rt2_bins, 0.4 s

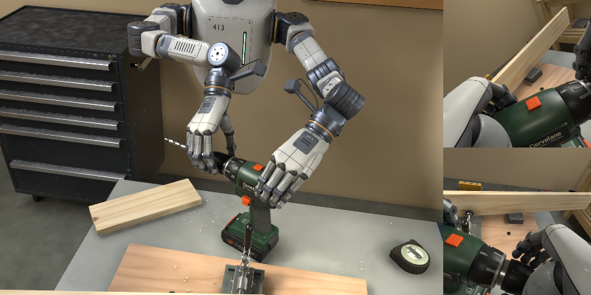R 601 68 194, 22 31 -92, 88 -47 5, 50, tips 15 14 124, 21 80 126, 4 80 125, -13 80 122, -28 82 109. L 658 176 187, 6 -32 -95, -87 44 -20, 53, tips 15 -10 124, 21 -78 125, 4 -77 126, -12 -77 121, -28 -88 110. Camera 1314 176 738, -81 -12 -58, -17 98 3

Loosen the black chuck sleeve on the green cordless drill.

0 128 128 129 157 171 131 145 128 132 128 128 124 127 128 124 128 128 124 128 129 123 127 128 128 128 128 128 128 154 128 128 128 128 128 128 128 128 128 128 128 128 128 128 128
